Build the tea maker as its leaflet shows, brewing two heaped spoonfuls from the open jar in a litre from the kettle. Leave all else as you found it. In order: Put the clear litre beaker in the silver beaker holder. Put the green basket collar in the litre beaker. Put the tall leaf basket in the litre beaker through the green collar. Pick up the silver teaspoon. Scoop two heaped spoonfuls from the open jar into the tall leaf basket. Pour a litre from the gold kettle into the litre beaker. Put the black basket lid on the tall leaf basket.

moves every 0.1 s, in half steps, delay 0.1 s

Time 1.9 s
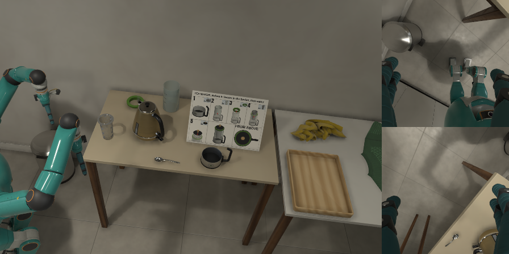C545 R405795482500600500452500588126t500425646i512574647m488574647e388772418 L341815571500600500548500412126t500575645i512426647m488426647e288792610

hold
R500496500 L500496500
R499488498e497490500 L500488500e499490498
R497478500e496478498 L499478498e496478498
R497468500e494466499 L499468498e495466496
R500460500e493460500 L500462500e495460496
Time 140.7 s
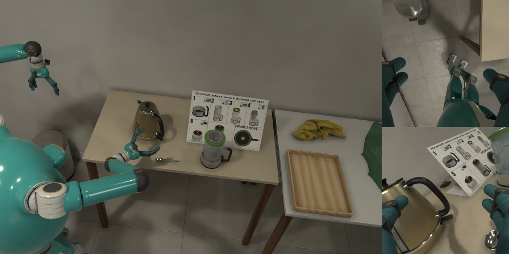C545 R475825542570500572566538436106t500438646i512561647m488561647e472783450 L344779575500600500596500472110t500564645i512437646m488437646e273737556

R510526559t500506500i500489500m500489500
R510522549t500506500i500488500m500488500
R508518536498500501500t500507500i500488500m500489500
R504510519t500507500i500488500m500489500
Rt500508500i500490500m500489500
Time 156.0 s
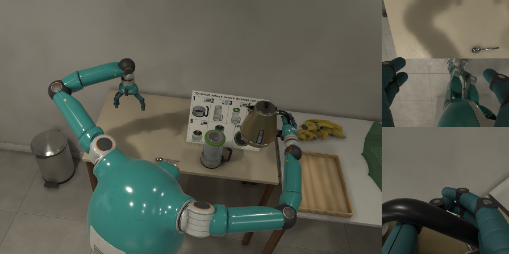C545 R638768541509502600573568492000t500504641i512503644m488509644e612774411 L451779554500600500599500486110t500564645i512437646m488437646e383737526

hold
R487498499495500511500 L514496495502506499500t500495500i500507500m500507500
R477504502496498505500 L530494494504512495500t500489500i500513500m500513500
R475506503497498502500 L549494493506520491500i500513500m500513500
R481500504497498502500 L563492493508526490500t500492500i500513500m500513500
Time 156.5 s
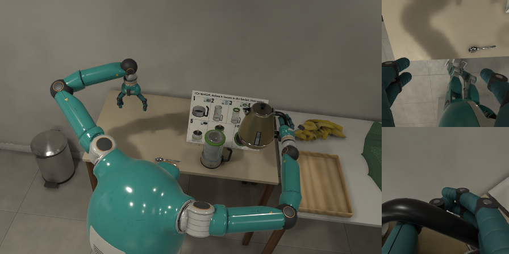C545 R635770541508503600576564492000t500504641i512503644m488509644e612773411 L455778554502600501598498480095t500558645i512445646m488445646e385737527

R483494504496498501500 L576490491509530489500t500495500i500513500m500513500
R483496504496498501500 L584488490511532488500t500495500i500513500m500513500
R488494504497500500500 L591486490510534486500t500494500i500512500m500512500
R488494504497498500500 L601486491510534486500t500492500i500505500m500505500
R491494504496498498500 L600486489511534485500t500490500i500505500m500505500e563498531
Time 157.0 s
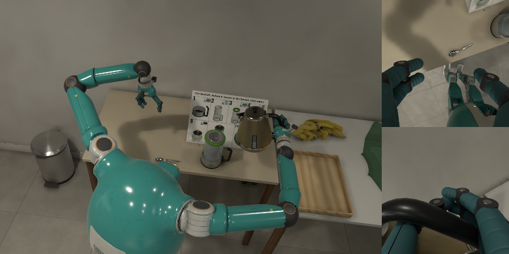C545 R631773543508503600585553492000t500504641i512503644m488509644e612770411 L478775552514599507587491451069t500549645i512463646m488463646e397737536

R490496502494498499500 L596488487511534485500t500490500i500504500e562496525
R490492502496500498500 L593488486510534486500t500490500m500503500e563500524
R490490502496498498500 L596492487510534486500t500493499i500507499m500507499e568504524
R490492502496498498500 L597492489512534486500t500498500i500501500m500501500
R491492501496498498500 L596492487512534486500t500494500i500504500m500505500
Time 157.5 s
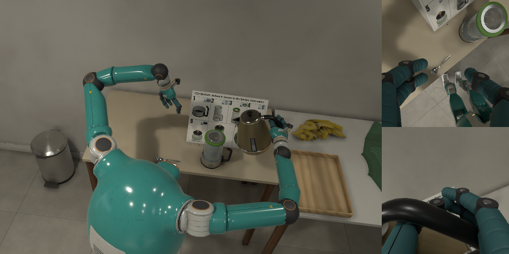C545 R628776544507504600591540492000t500504641i512503644m488508644e612767412 L506773550529595509566487426050t500535645i512469646m488468646e415737544

R490488502495498496500 L596488484510532486500t500499501i500498501m500498501
R488490504495500496500e499474508 L596488484510532486500t500499500
R487492502497500495500e497474507 L596488487511534485500
R484494501497498495500e499472508 L597490489511534485500
R485494503494498495500e498468511 L594490491510534486500
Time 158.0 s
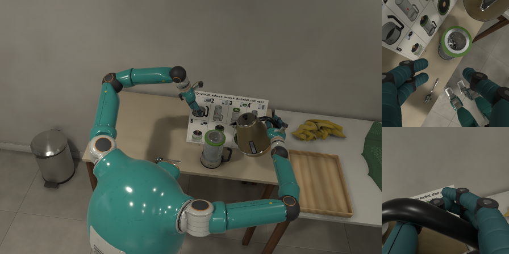C545 R625778545506505600596525493000t500504641i512503644m488508644e612763413 L533770546543590507538489408049t500534645i512468647m488468647e435739547

R483494507494498495500i500483491e498470514 L594492491510534486500
R480494507497498495500e496472515 L594486488511534485500
R479498505496500498500 L592486485511532485500
R487494502496500501500 L585486482511530488500
L576492483509526489500
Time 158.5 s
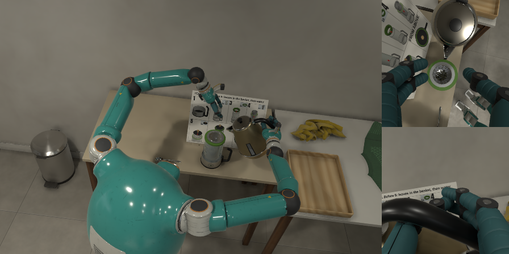C545 R620781547506506600599513493000t500504641i512503644m488508644e611757416 L560767543554584499506495400049t500534645i512468647m488467647e455742545

L560492488506520491500
L540494491505514494500
L519496496
L503498498500502497500
hold
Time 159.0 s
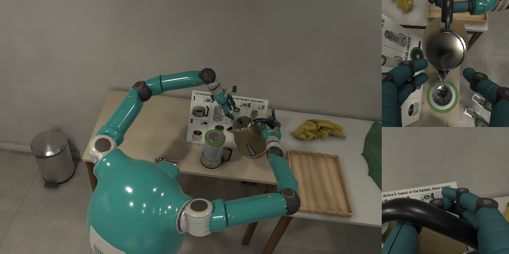C545 R620781547506506600599512494000t500504641i512503644m488507644e611757416 L572766542558581495492500400049t500534645i512468647m488467647e467743541

hold
R499486498497500507500
hold
hold
hold
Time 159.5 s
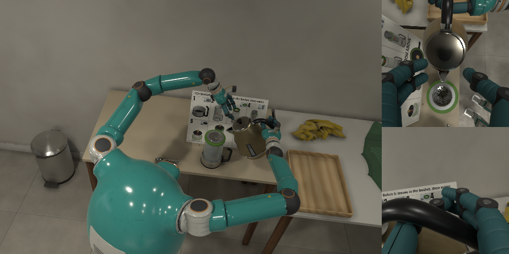C545 R620781547506506600599511494000t500504641i512503644m488507644e611757416 L572766541559581495492500400049t500534645i512468647m488467647e467744541

hold
hold
R496482498 L496498498
R496478498 L495496496
R496474498
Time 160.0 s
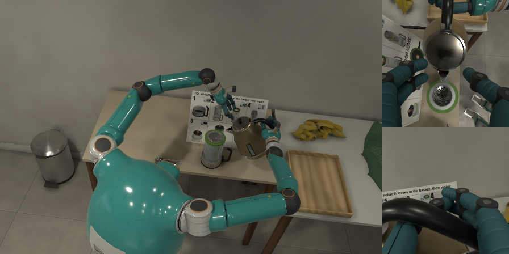C545 R620781547506506600599511494000t500504641i512503644m488507644e611757416 L572767541558581495492500400049t500534645i512468647m488467647e467744541

hold
hold
hold
hold
L506508498501502502500
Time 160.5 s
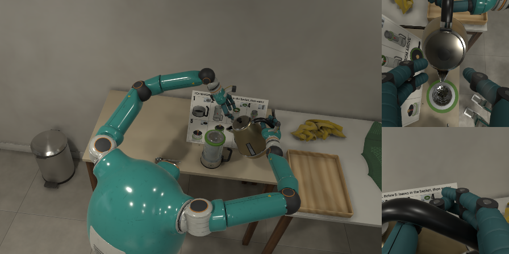C545 R620780547506506600599512494000t500504641i512503644m488507644e611756416 L572766541558581495492500400049t500534645i512468647m488467647e467744542

L516518501501504502500
L524524503501506504500
L527524503501506504500
L523522498
L518520497501502502500
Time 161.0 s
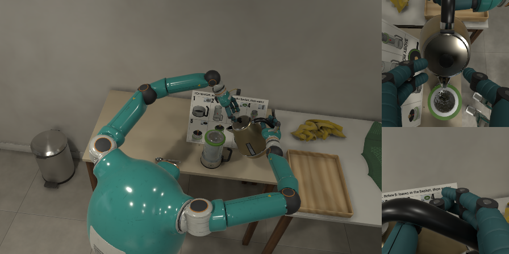C545 R620780547506506600599512494000t500504641i512503644m488507644e611756416 L577772542556583493488499401049t500534645i512467647m488467647e473745539

L515518497
L514518495500500500500
L512518496
L511516495
L505508497
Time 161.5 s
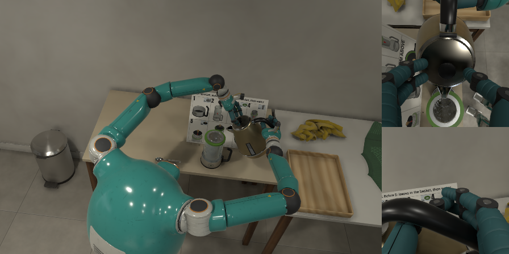C545 R620780547506506600599511494000t500504641i512503644m488507644e611756416 L582778542555583492487499401049t500534645i512467647m488467647e477748537

hold
hold
Lt500496500i500505500m500505500
Lt500495500
Li500505500m500506500
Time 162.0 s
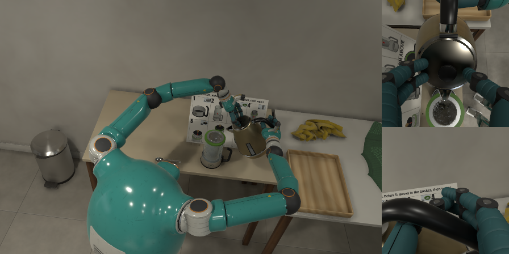C545 R620779547506506600599511494000t500504641i512503644m488507644e611756416 L582779542555583492487499401046t500533645i512469647m488469647e478749536

Lt500495500i500505500m500506500
Lt500495500i500505500m500506500
Lt500495500i500505500m500506500
Lt500495500i500505500m500506500
Lt500495500i500505500m500506500
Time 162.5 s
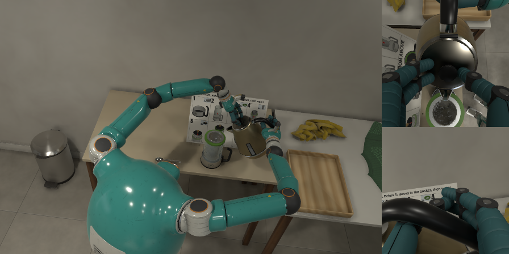C545 R620779547506506600599511494000t500504641i512503644m488507644e611756416 L582778542555583492487499401031t500525645i512476647m488478647e478749537

Lt500495500i500505500m500506500
Lt500495500i500505500m500506500
Lt500495500i500505500m500506500
Lt500501500i500505500m500506500
Li500506500m500506500
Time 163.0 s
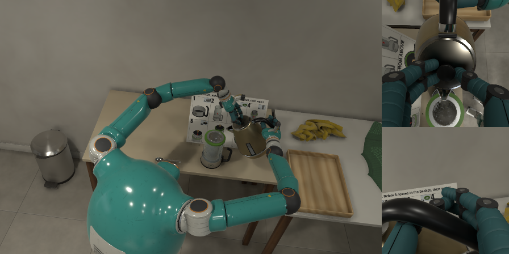C545 R620780547506506600599512493000t500504641i512503644m488507644e611756416 L582778542555583492487499401017t500519646i512483647m488486647e478749537

Lt500502500i500506500m500506500
Li500506500m500506500
Li500506500m500506500
Li500506500
Lt500497499i500502499m500502499
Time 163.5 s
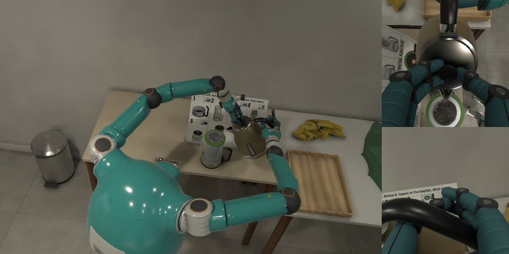C545 R620779547506506600599511494000t500504641i512503644m488507644e611756416 L582778542555583492487499401013t500522646i512490647m488494647e478749537

Lt500493498i500504498m500503498
Lt500491497i500505497m500504497
Lt500495499i500504498m500502499
R499484498 Lt500495499m500502499
Li500505498m500503499
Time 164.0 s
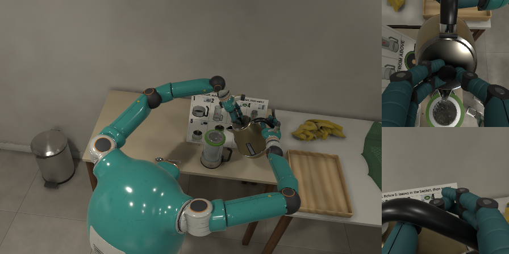C545 R620779547506506600599511494000t500504641i512503644m488507644e611756416 L582778542555583493487500401009t500520645i512491647m488496646e478749537

Lt500494498i500506498m500504498
Lt500493498i500507498m500505498
hold
hold
R485478503496500501500 L484502499500498493500t500492497
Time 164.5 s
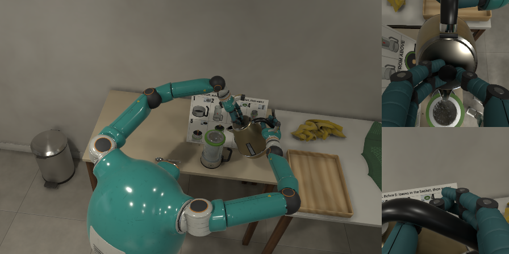C545 R620779547506506600599512494000t500504641i512503644m488507644e611756416 L582778542555583493487500401008t500519646i512492647m488497646e478749537

R473472504495498493500 L473506499500498486500i500507497
R466468507498496490500 L467506501499498481500
R469472507499496491500 L468508500499498484500m500505498
R475472506497496492500 L474510498499498484500t500492497
R477472502496498491500 L479510495499498484500t500491497
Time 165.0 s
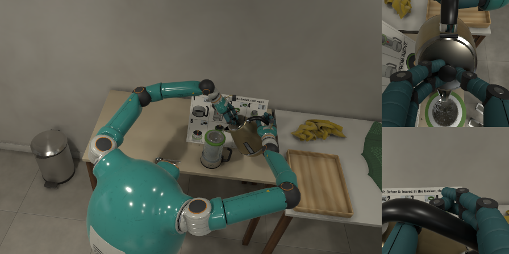C545 R614777548504506600600499496000t500504641i512503644m488506644e610750418 L576780543566575494490501401007t500519645i512492646m488497646e466753543

R476470500498498490500 L479512495500498483500m500505498
R473470504498496490500 L478512496500498483500
R479474505497498495500 L483508500499498488500i500508497
R487474502497500500500e498488501 L490502500498500494500
R492474499497500502500e500492500 L493500497499500496500
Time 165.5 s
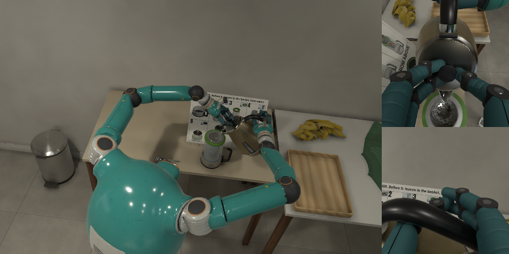C545 R608774549503506600599485498000t500503641i512503644m488506644e608744420 L572783542576565495492502400007t500519645i512492646m488497646e455760548

R492478496497500502500e497484500 L495502493
R492474499497500502500e493476505 L495500496499500496500
R490474500497500502500e492476506 L494500499
R491478501497500502500e493478507 L493504500499502496500
R491476501497500502500e493478505 L494502499499502496500
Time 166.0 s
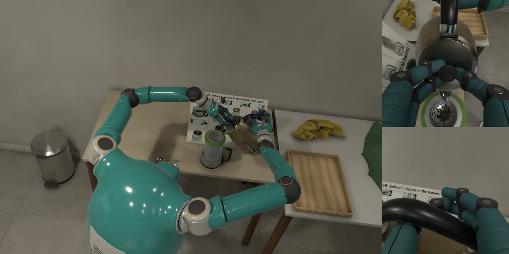C545 R607773549503506600598481498000t500503641i512503644m488506644e608744420 L571783542578562495492502400007t500519645i512492646m488498646e452761548

R493478500496500501500e495480506 L496504498499500496500
R492476499e493478505 L496502498
R492476499497500502500e493478505 L496502498499500496500
R490476500497500502500e493480505 L494502499
R490478500496500501500e493480507 L493504500499500496500
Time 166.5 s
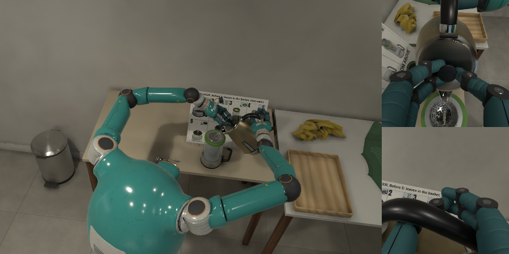C545 R606771549503505600597477499000t500503641i512503644m488505644e608741421 L570783542581558495492502400007t500519645i512492646m488498646e450763549

R490476500e492478506 L493502500
R490476500497502502500e492478506 L493502497499500496500
R492476499496502501500e492478506 L495502496499500496500
R493478500496500501500e492478506 L495504496499500496500
R491476501497500502500e492478506 L494502499
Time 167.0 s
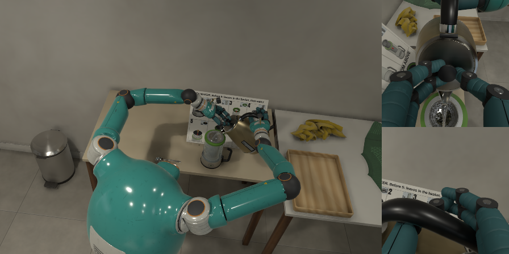C545 R604770549503506600596473498000t500503641i512503644m488505644e607739421 L569783542583555495493501400007t500519645i512492646m488498646e447765549

R491476501496500501500e492478506 L494502499499500496500
R490476500496500501500t500519487e492476506 L493504497499500496500
R490474500496500501500e490476507 L493504497499502496500
R492476499496502501500e491476504 L493504497499502496500
R492474499498502501500e491476504 L494504499499500496500
